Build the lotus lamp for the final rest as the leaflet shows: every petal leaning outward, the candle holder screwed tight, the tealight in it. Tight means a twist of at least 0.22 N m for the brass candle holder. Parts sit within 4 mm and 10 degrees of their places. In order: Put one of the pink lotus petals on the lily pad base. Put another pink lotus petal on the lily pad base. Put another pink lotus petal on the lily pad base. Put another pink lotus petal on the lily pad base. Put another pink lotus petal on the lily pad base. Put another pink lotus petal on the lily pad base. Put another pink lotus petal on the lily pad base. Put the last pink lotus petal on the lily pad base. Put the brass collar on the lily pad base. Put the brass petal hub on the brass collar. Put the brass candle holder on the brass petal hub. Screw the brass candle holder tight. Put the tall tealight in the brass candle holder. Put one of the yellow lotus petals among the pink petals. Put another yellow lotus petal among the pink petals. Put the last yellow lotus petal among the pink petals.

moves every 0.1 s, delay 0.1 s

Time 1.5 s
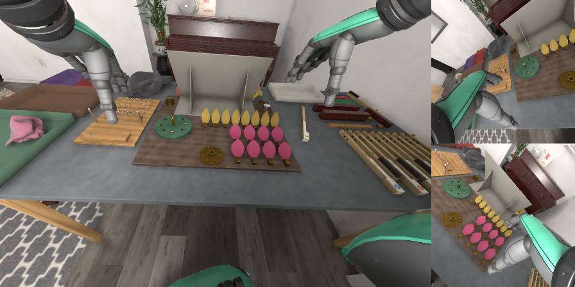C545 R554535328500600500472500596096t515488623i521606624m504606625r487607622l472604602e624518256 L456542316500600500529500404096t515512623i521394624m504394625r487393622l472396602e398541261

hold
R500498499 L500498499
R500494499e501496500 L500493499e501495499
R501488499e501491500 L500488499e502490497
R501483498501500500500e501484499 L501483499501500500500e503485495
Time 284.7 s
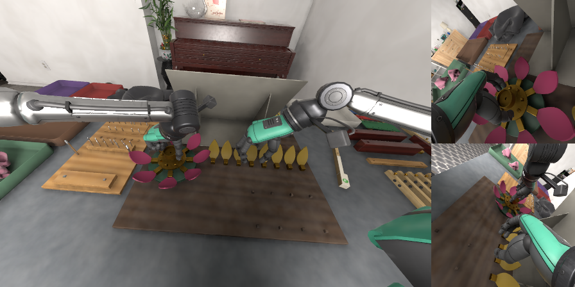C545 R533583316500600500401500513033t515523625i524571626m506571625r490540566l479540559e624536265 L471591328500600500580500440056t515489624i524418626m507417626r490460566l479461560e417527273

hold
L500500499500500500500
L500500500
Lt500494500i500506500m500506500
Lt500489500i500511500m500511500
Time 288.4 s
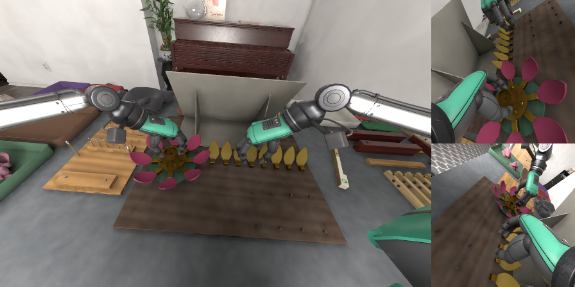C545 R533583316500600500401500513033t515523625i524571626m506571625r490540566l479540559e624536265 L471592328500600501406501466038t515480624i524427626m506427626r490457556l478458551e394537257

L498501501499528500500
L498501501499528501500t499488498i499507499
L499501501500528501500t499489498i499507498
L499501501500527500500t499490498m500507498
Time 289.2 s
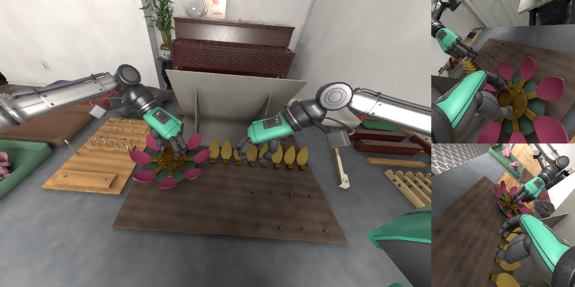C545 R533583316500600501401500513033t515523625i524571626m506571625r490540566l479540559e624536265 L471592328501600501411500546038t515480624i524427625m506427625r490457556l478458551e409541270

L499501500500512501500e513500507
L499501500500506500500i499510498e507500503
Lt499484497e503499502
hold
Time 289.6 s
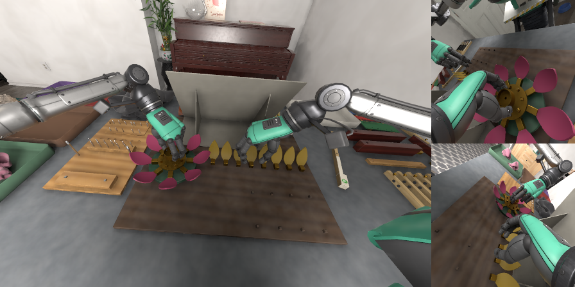C545 R533583316500600500401500513033t515523625i524571626m506571625r490540566l479540559e624536265 L471592328501600501420500559038t515480624i524428625m507427625r490457556l478458551e414542273

hold
Lt500492499i499505499m500505499
Lt500500499i499500500m500501500
Lt500501500i500499500m500499500
Lt500501500i500498500m500498500
Lt500502500i500498500m500498500
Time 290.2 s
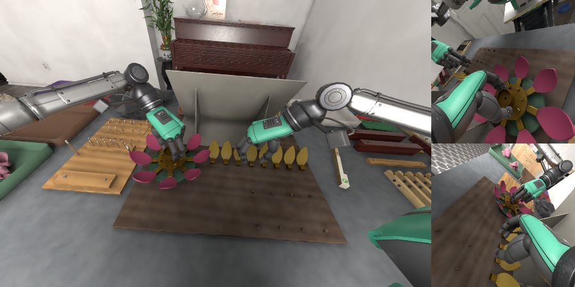C545 R533583316500600500401500513033t515523625i524571626m506571625r490540566l479540559e624536265 L471592328501600501420500559041t515482624i524426625m507425626r490457556l478458551e414541273

L500500500t500502500i500498500m500498500
Lt500507500i500492500m500493500r500500503l500501503
Lt500506500i500493500m500494500r500501503
Lr500502507l501502506
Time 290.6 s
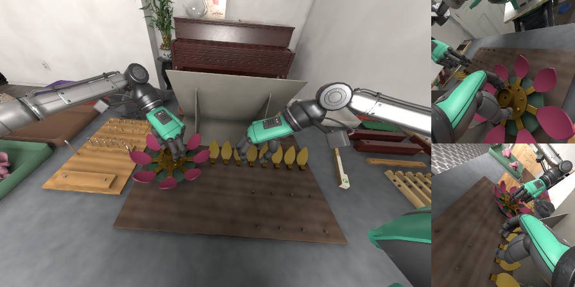C545 R533583316500600500401500513033t515523625i524571626m506571625r490540566l479540559e624536265 L471592328501600500420500559048t515485624i525422626m507422626r490458556l478458551e414541273

Li499499500r500501504l500501503
L500499500l500500503
L499498500r500500502l500500502
L499498500500496500500
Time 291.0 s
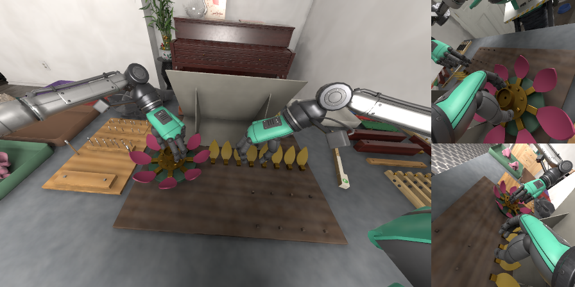C545 R533583316500600500401500513033t515523625i524571626m506571625r490540566l479540559e624536265 L471592328501600500419500559056t515489624i524417625m507418626r490459562l478460556e414541273

L499499500500488500500r500500502
L500500499500478500500r500500502l501500501
L500500499500469500500
L500499499500464500500e471496479
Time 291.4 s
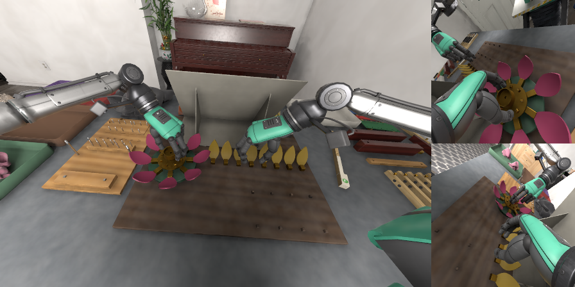C545 R533583316500600500401500513033t515523625i524571626m506571625r490540566l479540559e624536265 L471592328500600500410500544056t515489624i524417626m507418626r490459564l478460558e410541270

L500499499500463500500l500501501e472492478
L500499499500462499500e475490478
L500499500501462499500
L500498500501462500500r500500501
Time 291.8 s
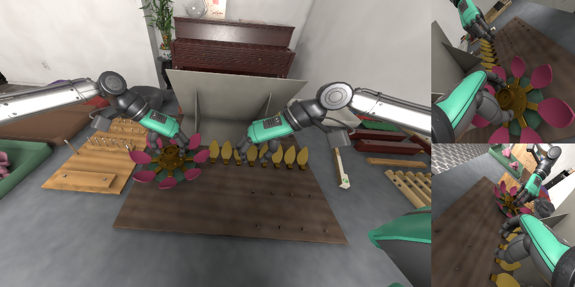C545 R533582316500600500401500513033t515523625i524571626m506571625r490540566l479540559e624536265 L471592328500600500401500483056t515489624i524417626m507417626r490459565l478461560e396537259

L500499499500462500500
L500499500500462499500e493477489
L501499500500462499500
L501499499500462500500
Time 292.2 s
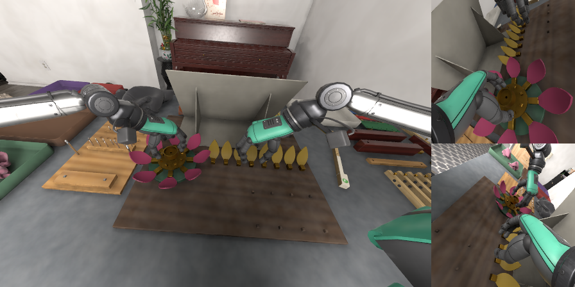C545 R533583316500600500401500513033t515523625i524571626m506571625r490540566l479540559e624536265 L470591328500600500426500433056t515489624i524417626m507417626r490459566l478461560e393528254

L501499499500462500500
L500499500500462500500
L500499501500462500500
L501499501500462500500e518494517
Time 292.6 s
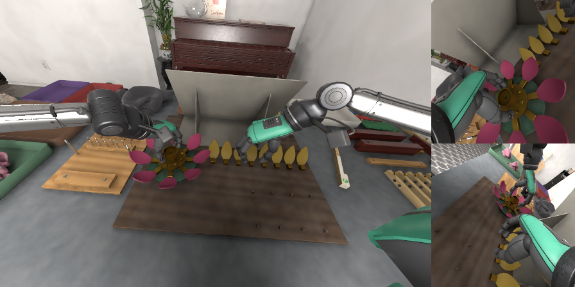C545 R533582316500600500401500513033t515523625i524571626m506571625r490540566l479540559e624536265 L471591328500600500467500406056t515489624i524417626m507417626r490459566l478461560e395524255

L500500500500461501500e522493520
L500500500500461501500e525495522
L500501500500462501500e527499522
L500500500499462501500e529500522
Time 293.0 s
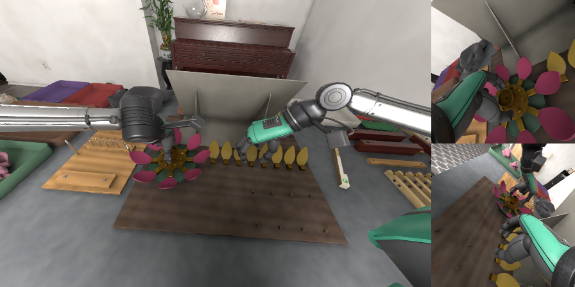C545 R533582316500600500401500513033t515523625i524571626m506571625r490540566l479540559e624536265 L471591328501600501530500405056t515489624i524417626m507417626r490459566l478461560e406522265

L501499499499461501500e531500521
L501501498499466501500e527505518
L501498500500474500500e521503512
L500501499499483500500
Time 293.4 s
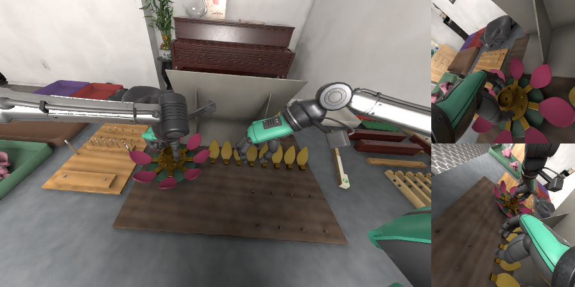C545 R533583316500600500401500513033t515523625i524571626m506571625r490540566l479540559e624536265 L471591328500600501574501432056t515489624i524417626m507417626r490459566l478461560e416523272

hold
hold
hold
Lt500497501i500503500m500503500
L501499500500499500500t500491501i500508500m500509500
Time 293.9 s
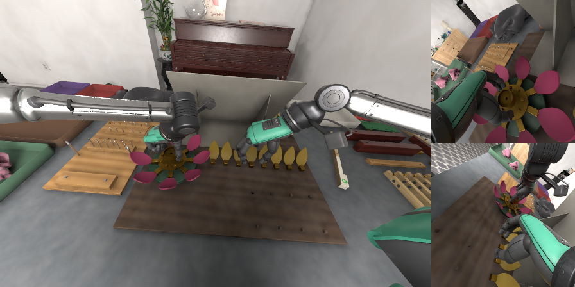C545 R533583316500600500401500513033t515523625i524571626m506571625r490540566l479540559e624536265 L471592328500600500580500440056t515489624i524418626m507418626r490459566l478461560e418524273

Lt500498500i500501500m500501500
L500500500t501489499i500505500m499505499r500500499l500500499
Lt500498500i500503500m500503500r500501500l501500500
Lt500501500i500505500m500505500
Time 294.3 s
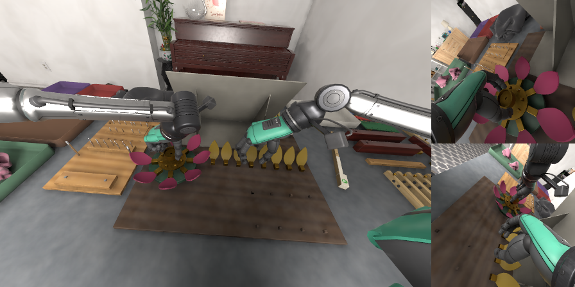C545 R533583316500600500401500513033t515523625i524571626m506571625r490540566l479540559e624536265 L471592328500600500581500441046t515483624i524422626m506422625r490459566l478461559e418524273

Lt500497500m500501500
Lt501481496i499508498m500507497r500499498l500499498
Lt503468491i499514497m499513496r500500497l500500497
Lt503466489i499515496m499514495
Lt503468490i498516496m499515495r500500497l501500497
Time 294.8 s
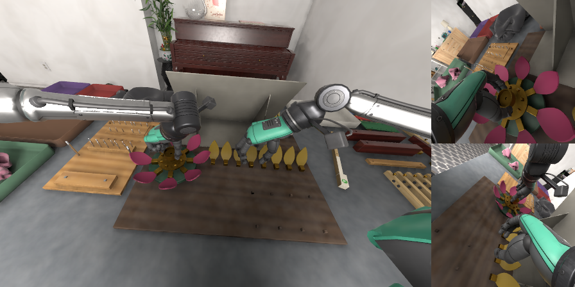C545 R533583316500600500401500513033t515523625i524571626m506571625r490540566l479540559e624536265 L471592328500600500581500441037t515480624i524428625m506427625r490460564l479461557e418524273

L499500500t502471492i498514497m500514496r500500497
L499501500500501500500t502474493i498513497m500512496l501499498
L499501500500506500500t501478495i499510498m500509498r500500497l500500498
L499501500500512500500t501482496i499508499m500507499l500500498
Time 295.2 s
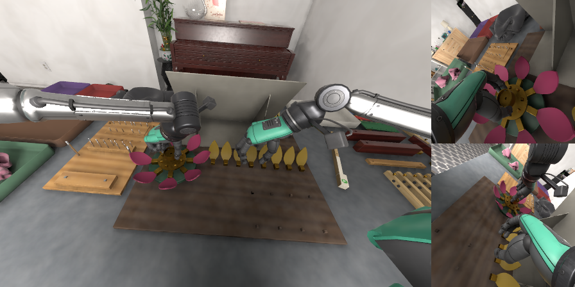C545 R533583316500600500401500513033t515523625i524571626m506571625r490540566l479540559e624536265 L471592328500600500580500440037t515480624i523428625m506427625r490460561l479460555e418524273

L499501500500519500500t500484497i500507499m500506499r500499497l500500498
L499501500500525500500t500487498i500506499m500505499l500499498
L499501501500528500500r500499498e480496487
L499501501500529500500t500487498r500499498l500499499e479496485
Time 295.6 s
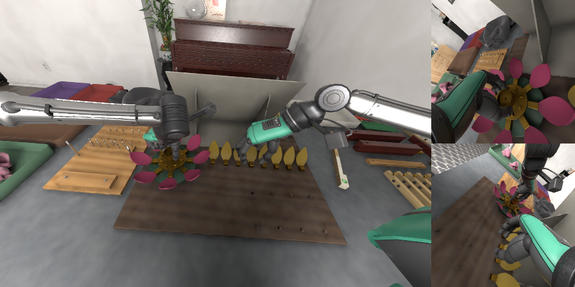C545 R533583316500600500401500513033t515523625i524571626m506571625r490540566l479540559e624537265 L471592328500600500558500418038t515481625i524428625m506427625r490459558l479460552e410523269

L499501500500528500500t500486497i499505499r500499499l500499499e478499484
L499501500500528500500t500485497r500499499e479501484
L499501500500528500500t500484497i499506499m500505499r500498499e480503484
L498501500501529500500t500482496i499507498m500507498e480503483
